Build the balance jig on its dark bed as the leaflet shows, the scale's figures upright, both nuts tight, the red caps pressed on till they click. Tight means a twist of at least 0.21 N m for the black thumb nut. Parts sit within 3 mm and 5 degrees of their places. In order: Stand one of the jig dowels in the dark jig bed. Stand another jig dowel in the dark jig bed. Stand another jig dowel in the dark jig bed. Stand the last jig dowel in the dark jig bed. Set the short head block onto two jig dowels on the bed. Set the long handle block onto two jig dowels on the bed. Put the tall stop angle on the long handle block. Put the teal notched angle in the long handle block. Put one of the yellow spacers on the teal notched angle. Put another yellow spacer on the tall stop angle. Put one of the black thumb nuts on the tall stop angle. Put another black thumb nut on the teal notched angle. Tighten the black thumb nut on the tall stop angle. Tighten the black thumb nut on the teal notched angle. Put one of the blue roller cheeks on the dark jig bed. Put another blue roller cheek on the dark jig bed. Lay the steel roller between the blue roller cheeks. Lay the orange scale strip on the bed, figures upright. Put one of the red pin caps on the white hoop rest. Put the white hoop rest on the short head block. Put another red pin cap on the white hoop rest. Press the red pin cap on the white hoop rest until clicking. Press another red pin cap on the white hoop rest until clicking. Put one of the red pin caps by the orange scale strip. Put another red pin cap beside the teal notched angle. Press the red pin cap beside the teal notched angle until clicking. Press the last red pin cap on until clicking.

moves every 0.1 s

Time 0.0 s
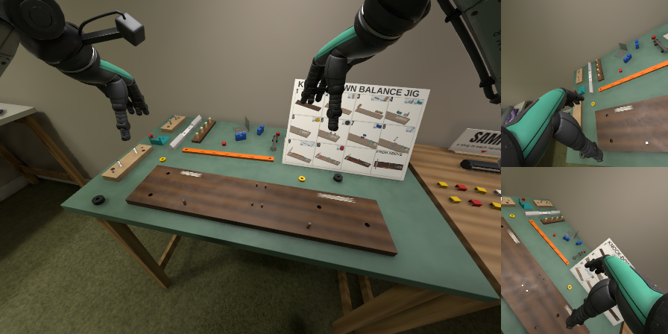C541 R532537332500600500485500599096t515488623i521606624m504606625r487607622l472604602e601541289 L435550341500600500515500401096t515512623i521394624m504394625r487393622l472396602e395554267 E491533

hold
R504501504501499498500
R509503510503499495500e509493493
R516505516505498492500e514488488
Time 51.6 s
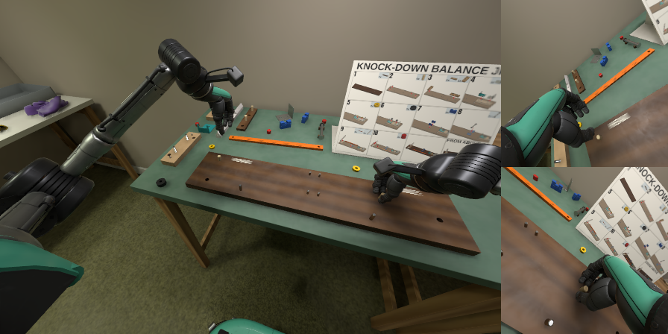C543 R580601322500600500522499597019t514530625i521563625m503565625r488559621l473563609e622544227 L476572366500600500470500405028t515475624i521431625m504431625r488431621l473429609e407562298 E518536

Rr500506501l500505500
R500498500t501499500m501501500r500503500l500504500
R500491500t500498500i500502500m501502500r500503500l500504500
R500482500i500501500
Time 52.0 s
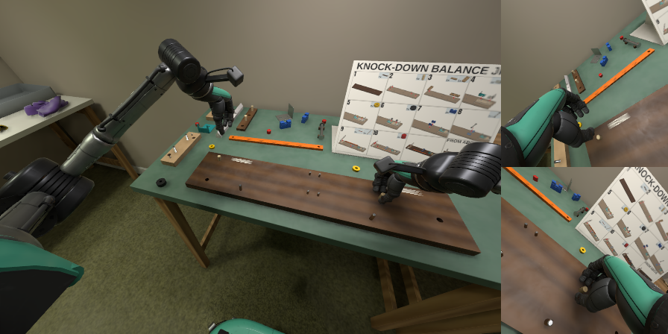C543 R580601322500600500522500597022t515528625i521565625m504565625r488565622l472567609e622544226 L476572366500600500470500405028t515475624i521431625m504431625r488431621l473429609e407562298 E518536

R497472504500498500500t500497500i500503500m500503500r500504500l500504500
R493466508500496500500l500503500
R487467515500494500500
R484471520500493500500i500501500e493488522
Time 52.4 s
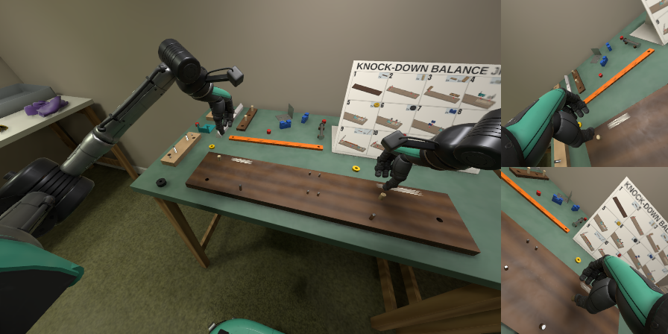C543 R577587326500600501517499598028t515526625i521568626m504568625r488569622l472571609e621541230 L476572366500600500470500405028t515475624i521431625m504431625r488431621l473429609e407562298 E518536

R481473523500492500500
R482473522500492500500
R486480517500494500500
R491486511500496500500
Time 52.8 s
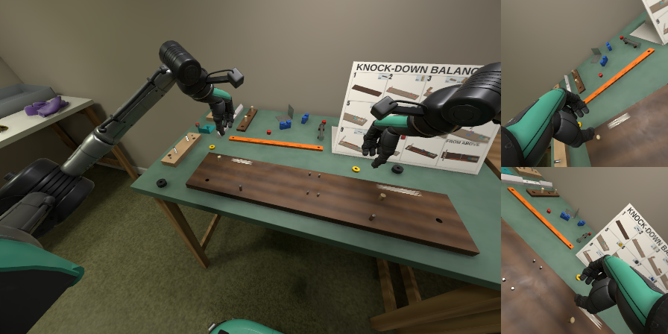C543 R570577334500600500507500600028t515525625i521569626m504569625r488570622l472571609e617537240 L476573366500600499470500405028t515475624i521431625m504431625r488431621l473429609e407562298 E518536

R496493505
hold
hold
R500500500
hold
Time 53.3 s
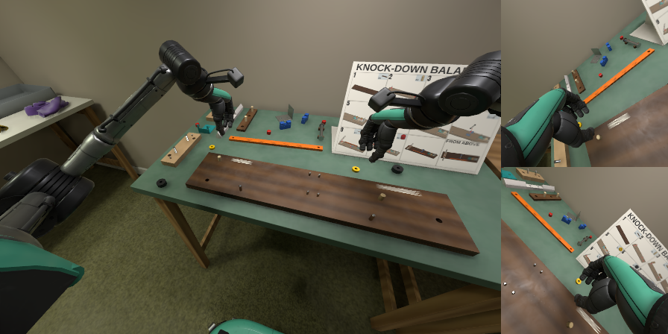C543 R569575336500600500505500600028t515525625i521569626m504569625r488570622l472571609e616536241 L476573366500600500470500405028t515475624i521431625m504431625r488431621l473429609e407562298 E518536

B503502500
B508506500
B515511500
B521516500
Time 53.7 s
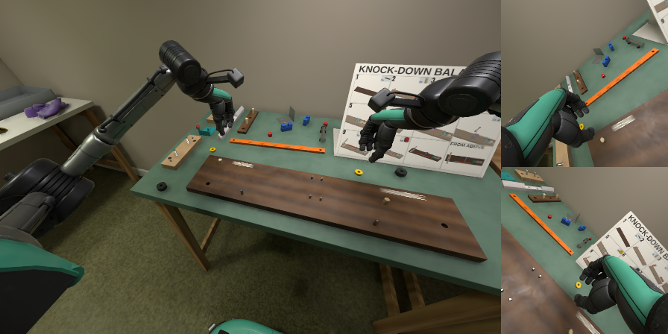C543 R569575336500600501505499600028t515525625i521569626m504569625r488570622l472571609e616536241 L476572366500600500470500405028t515475624i521431625m504431625r488431621l473429609e407562298 E518536

B526520500
B530523500
B534526500
B536528500
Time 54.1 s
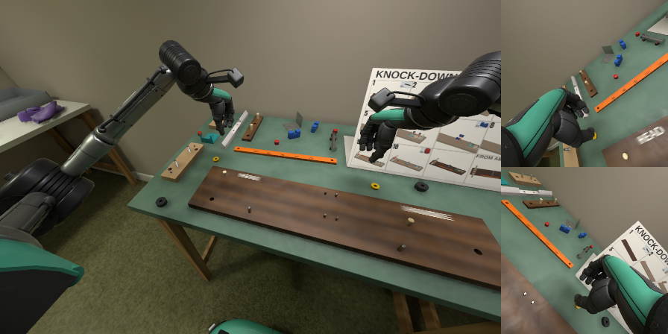C543 R569576336500600500505500600028t515525625i521569626m504569625r488570622l472571609e617536239 L476573366500600500470500405028t515475624i521431625m504431625r488431621l473429609e407562296 E518536

B538529500
B539529501
B538529501
B536528500
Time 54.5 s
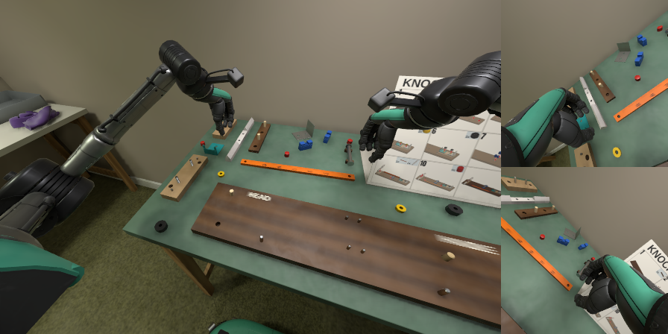C543 R569576336500600500505500600028t515525625i521569626m504569625r488570622l472571609e616536241 L476573366500600499470499405028t515475624i521431625m504431625r488431621l473429609e407562298 E518536

B534526500
B531523500
B526519500
B521516500
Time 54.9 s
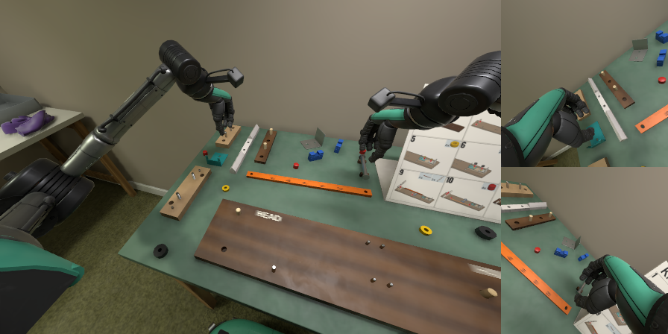C544 R569576336500600500505500600028t515525625i521569626m504569625r488570622l472571609e617536239 L476573366500600499470499405028t515475624i521431625m504431625r488431621l473429609e407562296 E518536

B515512500
B509507500
hold
hold
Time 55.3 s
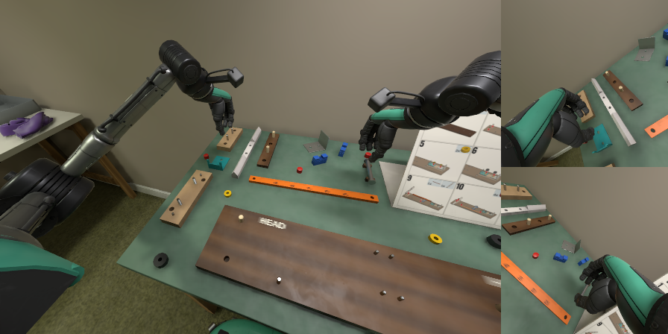C543 R569576336500600500505500600028t515525625i521569626m504569625r488570622l472571609e617536241 L477573366500600499470499405028t515475624i521431625m504431625r488431621l473429609e407562298 E518536

hold
hold
hold
hold
